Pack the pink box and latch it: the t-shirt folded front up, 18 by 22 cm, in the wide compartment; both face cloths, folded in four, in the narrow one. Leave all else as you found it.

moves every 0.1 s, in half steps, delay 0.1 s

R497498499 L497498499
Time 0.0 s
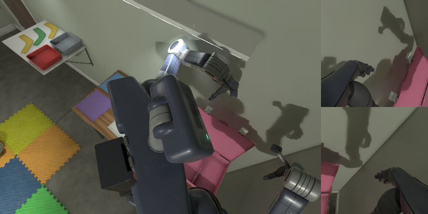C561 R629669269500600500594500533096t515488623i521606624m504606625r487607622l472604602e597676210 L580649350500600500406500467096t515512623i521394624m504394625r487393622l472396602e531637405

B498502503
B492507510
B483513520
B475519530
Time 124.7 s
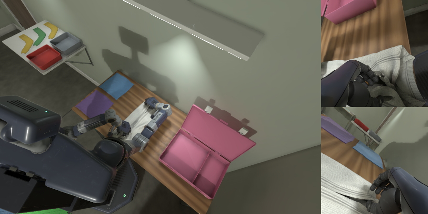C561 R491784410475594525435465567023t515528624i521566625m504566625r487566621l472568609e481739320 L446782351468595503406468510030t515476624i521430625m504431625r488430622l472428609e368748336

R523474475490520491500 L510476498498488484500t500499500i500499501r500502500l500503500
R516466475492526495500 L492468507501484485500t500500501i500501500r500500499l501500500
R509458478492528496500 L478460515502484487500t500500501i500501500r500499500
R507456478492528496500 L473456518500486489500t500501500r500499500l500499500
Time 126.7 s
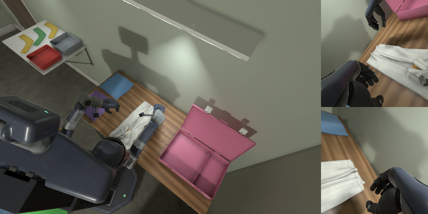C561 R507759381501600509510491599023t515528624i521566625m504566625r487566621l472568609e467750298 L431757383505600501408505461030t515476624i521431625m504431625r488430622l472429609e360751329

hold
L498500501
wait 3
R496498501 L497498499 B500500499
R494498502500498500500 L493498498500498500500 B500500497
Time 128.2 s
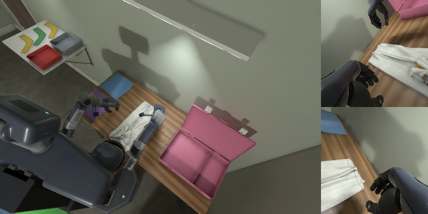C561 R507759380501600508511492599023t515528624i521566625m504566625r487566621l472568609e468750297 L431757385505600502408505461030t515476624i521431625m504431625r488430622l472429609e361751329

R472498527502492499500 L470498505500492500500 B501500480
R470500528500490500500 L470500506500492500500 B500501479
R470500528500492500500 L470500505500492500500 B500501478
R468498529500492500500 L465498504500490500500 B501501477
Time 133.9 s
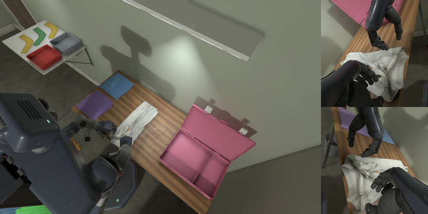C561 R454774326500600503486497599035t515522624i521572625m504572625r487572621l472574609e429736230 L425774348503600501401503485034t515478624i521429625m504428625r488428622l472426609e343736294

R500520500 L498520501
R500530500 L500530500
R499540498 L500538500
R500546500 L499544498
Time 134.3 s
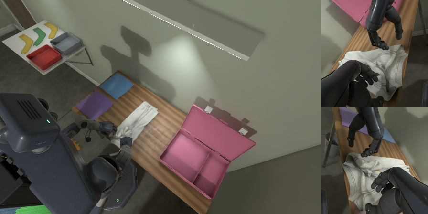C561 R454778325500600503486497599035t515522624i521572625m504572625r487572621l472574609e428735230 L425778348503600501401503485034t515478624i521429625m504428625r488428622l472426609e343735293

R500542500 L499542498e502498495
R500534500 L500534500
R500522500 L500522500
R500512500 L500514500500500500500
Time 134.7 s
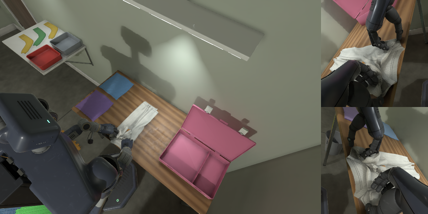C561 R454787325500600503486497599035t515522624i521572625m504572625r487572621l472574609e429735229 L425787348503600501401503485034t515478624i521429625m504428625r488428622l472426609e343735293

hold
hold
Rm501501501 Li500499501
Rt500504500i500497500m501497501r500496500l500495500 Lt500497501i500502501m500503501r500504500l500505500
Ri500496500 Lt500496500i500504500m500504500r500505500
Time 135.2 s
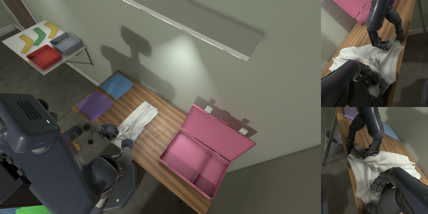C561 R454788326500600503486497599034t515522624i521571625m504571625r487572621l472574609e429735229 L426788348504600501401504485034t515478624i521429625m504429625r488428622l472426609e343735293

Rt500504500m500496500r500495500l500495500 Li500505500m500505500r500505500l500505500
Rt500504500i500496500m500495500r500495500l500495500 Lt500495500i500506500m500505500r500505500l500505500
Ri500496500m500495500l500495500 Lm500505500r500505500l500505500
Rt500503500i500496500r500495500l500495500 Li500506500m500505500r500505500l501505500
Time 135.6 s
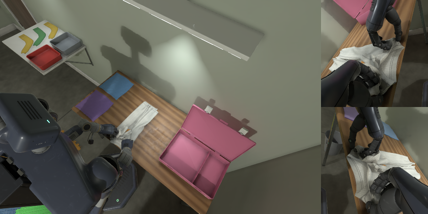C561 R454788326500600504486496599025t515527624i521568625m504567625r487566621l472567609e429735229 L426788348504600501401504485024t515473624i521433626m504433625r488434622l472433609e343735293

Rt500503500i500495500m500495500r500495500l500495500 Lt500496500i500507500m500505500r500505500l501505500
Rt500504500i500495500m500495500r500495500l500495500 Lt500496500i500507499m500505500r500505500l500505500
Ri500495500m500495500r500495500l500495500 Lt500495500i500508499m500505500r500505500l500505500
Rt499504500i500494500m500495500r500495500l501495500 Lt500495500i500503499m500505500r500505500l500505500
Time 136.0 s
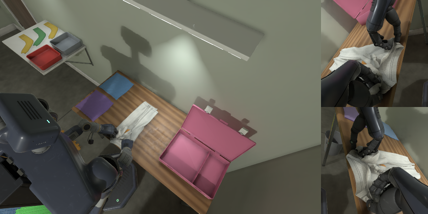C561 R454788326500600504486496599017t516531624i521564626m504562625r487560621l472561609e429735229 L426788348504600501401504485015t515469625i521438626m504439626r488440622l472439609e343735293

R501506496t499504500i500493500m500495500r500495500l501495500 Lt500495500m500505500r500505500l500505500
Rt499504500i500493499m500495500r500495500l500495500 Lt500495500m500506500r500506500l500505500
Rt500504500i500492499m500494500r500495500l500495500 Lt500494500m500506500r500506500l500505500
Rt500505500i500492499m500494499r500495500l500495500 Lt500494500m500506500r500506500l500505500
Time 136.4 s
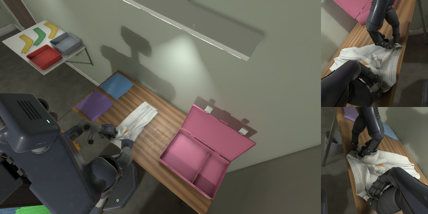C561 R454788326500600504486496599009t515535624i521559626m504558626r487554622l472555609e429735229 L426788348504600501401504485008t515464625i522439626m504443626r487446622l472445609e343735293

Rt500505500i500493499m500494499r500495500l500495500 Lt500493499m500501499r500506499l500505500
Rt500505500i500492499m500499499r500495500 Lt500492499m500500499
Rt500506500i499497499 Lt500492499
Rt500507500i499498499
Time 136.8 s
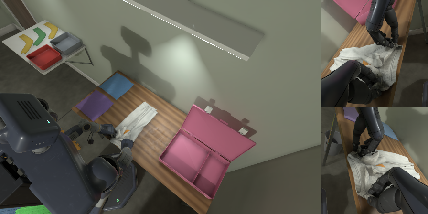C561 R454788326500600504486496599002t515538625i522555627m504555625r487548622l472549609e429735229 L426788348504600501401504485004t515460625i522439626m504444626r487452622l472450609e343735293

Rt499508499i499498499 Lt500493497i499504499m500503499r500496500l501495500
R501506497t500506498i500494498m500499500 Lt501489495i499506498m500505498l501496500
Rt500510496i500491497m500497499 Lt501488495i499508498r500497500
Rt501514494i499489496m500496499 Ll500499500
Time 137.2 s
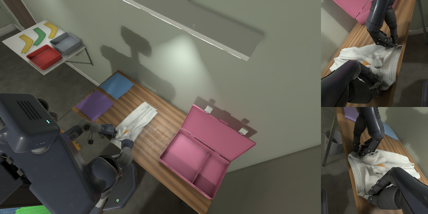C561 R454788326500600504486496599001t515539626i521553626m504556625r487547622l472549609e429735229 L426788348504600501401504485003t515459625i521439626m504443626r487450621l473448609e343735293

Rt501515495
Li500506498
hold
Rt501519494i499489496m500498499 Lt502485494i500507497m500506498
R501500497t503530487i499484493m500495497 L497502499t503474489i499513496m501509497
R501494497t505539480i498478490m500492496 L498494501t505465482i499518493m501511495
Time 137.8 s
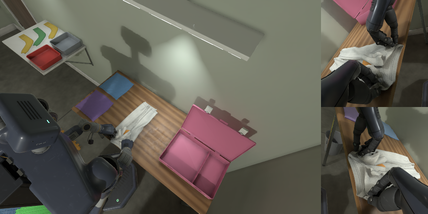C561 R454788326500600503486497599000t515538626i521552626m504553625r487547622l472549609e429735229 L426788348504600501401504485001t515458624i521441625m504443626r487449621l473447609e343735293

R502484499i499477489 L499482503t505465481m501512495
R501472504t507538480e495502508 L501470504
R505460507498500501500 L505460507
R509452512 L509454512499500503500
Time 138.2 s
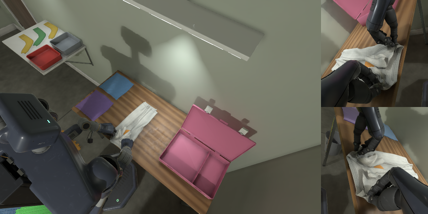C561 R454784326500600503486497599000t514541625i521552626m503551623r487547622l472549609e428735230 L426783349503600501401503485000t516457624i522441625m504443626r487449621l473447609e343735293

R516454520497500499500 L513456519
R521460529 L520460525499500503500
R521470529498500501500 L520470527
R519478523498500501500 L517480524501500502500
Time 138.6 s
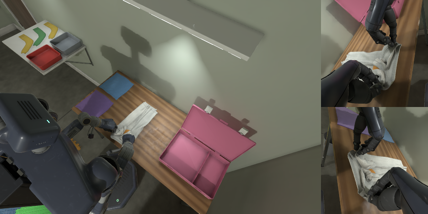C561 R457775330500600501486499599000t514541625i522552626m503551623r487547622l472549609e432740236 L428775352502600500401502485000t516457624i522441625m504443626r487448621l473447609e348741299

R512488515 L512488515501500502500
R505494509 L507492508
R501496504
hold
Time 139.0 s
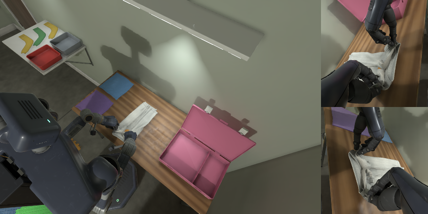C561 R460772334500600500486500599000t514541625i522552626m503551623r487547622l472549609e436744242 L431772356501600500401501485000t516457624i522441625m504443626r487448621l473447609e352745305

hold
hold
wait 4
R503496503498500501500 L501496502
R505492507 L505492507498500501500
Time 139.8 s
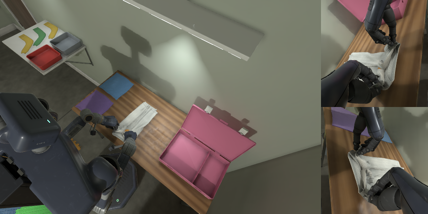C561 R460772334500600500486500599000t514541625i522552626m503551623r487547622l472549609e436745243 L431772356501600500401501485000t516457624i522441625m504443626r487448621l473447609e352745305

R512486515498500501500 L512484515
R516478522498500501500 L517478524497500503500
R524472532497500503500 L525472533
R530470540495500504500 L530468542495500504500
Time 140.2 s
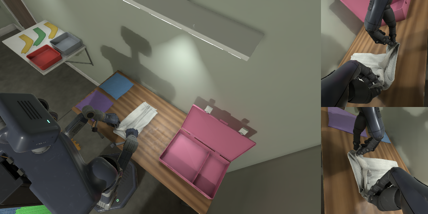C561 R463768338499600499486501599000t514541625i522552626m503551623r487547622l472549609e441748249 L434768360499600498401499485000t516457624i522441625m504443626r487448621l473447609e356748311

R534470547495500504500 L533470545495500504500
R535474549495500504500 L537474548495500504500
R537480548495500504500 L537480550495500504500
R537486550495500504500 L537484550495500504500
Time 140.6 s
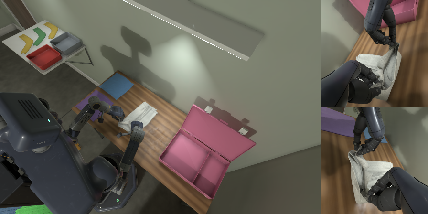C561 R471762348496600495486505599000t514541625i522552626m503551623r487547622l472549609e453752265 L442762371496600494401496486000t516457624i522441625m504443626r487448621l473447609e367752329

R538488552497500503500 L537488550497500503500
R538490552496500501500 L538490552496500501500
R540492551496500501500 L538492552496500501500
R540494551497500503500 L538494552497500503500
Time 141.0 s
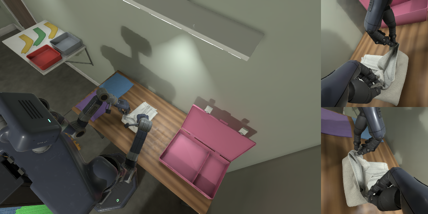C561 R480760360494599491485508599000t514541625i522552626m503551623r487547622l472549609e464750280 L451760382494599491401492486000t516457624i522441625m504443626r487449621l473447609e377750345

R537498550497500503500 L539498550
R537502550 L537500550498500501500
R539508550500500500500 L537506550498500501500
R539514548500500500500 L537514550498500501500
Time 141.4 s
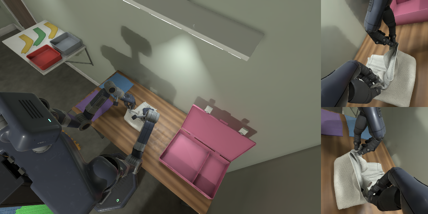C561 R488760372491599488485510598000t514541625i522552626m503551623r487547622l472549609e473746291 L459760394492599488401490486000t516457624i522441625m504443626r487448621l473447609e385746356

R536520546498500501500 L535520549
R533524545 L532524548500498500500
R533528543500502500500 L531528544500498500500
R530530540 L529530538500500500500
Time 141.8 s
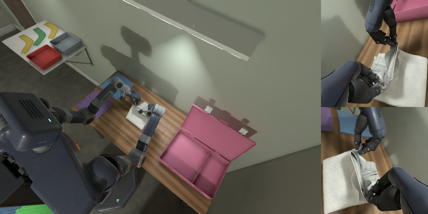C561 R497765382490599487485512598000t514541625i522552626m503551623r487547622l472549609e478741299 L467765405491599487402489486000t516457624i522441625m504443626r487448621l473447609e391741364

R525526533500500500500 L524528532500500500500
R518522525 L519524523500500500500
R512514515 L512516515
R506508506 L505508509
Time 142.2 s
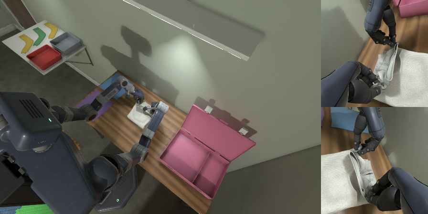C561 R502771389490598486485513598000t514541625i522552626m503551623r487547622l472549609e482737304 L473771412490598486402488486000t516457624i522441625m504443626r487448621l473447609e395737369

R503502501
hold
hold
hold
hold
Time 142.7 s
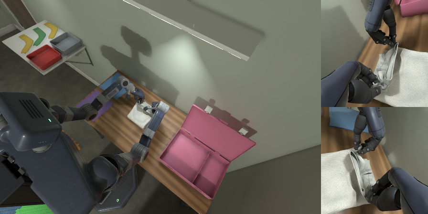C561 R502772390490599486485512598000t514541625i522552626m503551623r487547622l472549609e482737305 L473772413490599486402489486000t516457624i522441625m504443626r487449621l473447609e396736369

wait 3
R495494493 L495494493
R491490488 L491490488
R485482482502500499500 L484484480502500499500
R477476472502500499500 L477478472504500499500
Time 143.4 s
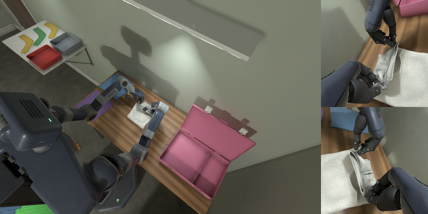C561 R501771389490599486485512598000t514541625i522552626m503551623r487547622l472549609e482737304 L472770411491599486402489486000t516457624i522441625m504443626r487448621l473447609e395737369

R471470462503500497500 L469470462504500499500
R466468453503500497500 L464466454503500497500
R461472446504500499500 L461470446503500497500
R459478445506500498500 L459478445504500499500
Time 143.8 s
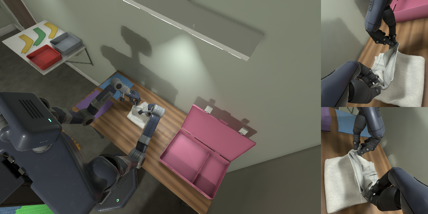C561 R496765382492599489485510598000t514541625i522552626m503551623r487547622l472549609e478742298 L467765404493599489401491486000t516457624i522441625m504443626r487448621l473447609e390742363

R458486443505500496500 L458488443506500498500
R457494439503500497500 L457494441505500496500
R457500439503500497500 L457500439505502496500
R455502440505500496500 L457502439505502496500
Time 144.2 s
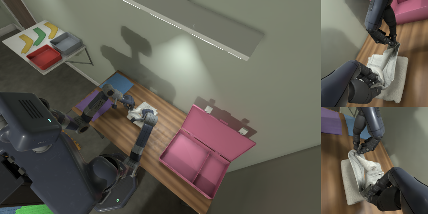C561 R486762367495600493486506599000t514541625i522552626m503551623r487547622l472549609e470748287 L456762390496600494401495485000t516457624i522441625m504443626r487448621l473447609e382748352

R455504440505500496500 L457504439503500497500
R455506440505498496500 L455506442504500499500
R457508441505498496500 L455508442506500498500
R457510441505500496500 L455510440505500496500
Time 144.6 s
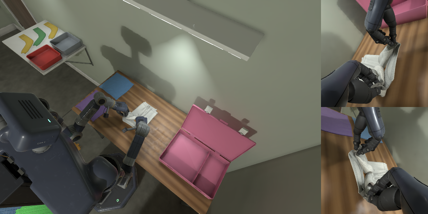C561 R476763355498600498485502599000t514541625i522552626m503551623r487547622l472549609e459752273 L447763377499600498401498485000t516457624i522441625m504443626r487448621l473447609e373751338

R455514442503500497500 L457514441505500496500
R457520445503500497500 L459520445506500498500
R462530448503500497500 L460530449504500499500
R465538451503500497500 L461538452501500497500
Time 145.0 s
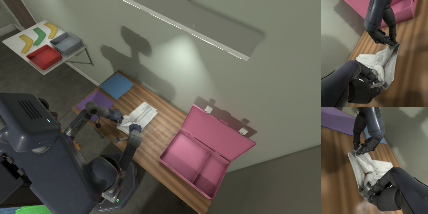C561 R467767343501600501486499599000t514541625i522552626m503551623r487547622l472549609e446750256 L438767365501600502401502485000t516457624i522441625m504443626r487448621l473447609e361750319

R466544453 L465544455503500497500e454462415
R468546454504500499500 L467546457
R469546456 L468546458502500499500
R470546460501500497500 L469546460502502499500
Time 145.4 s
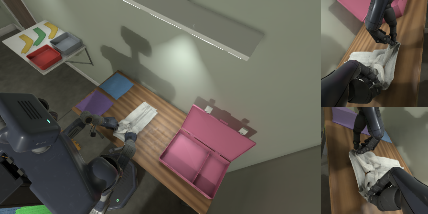C561 R461775334502600503486497599000t514541625i522552626m503551623r487547622l472549609e434743240 L431775356503600503401503485000t516457624i522441625m504443626r487448621l473447609e351742301

R476540468 L475542467
R482534475 L480534475502500499500
R488524483 L488524483
R492514490 L492514490
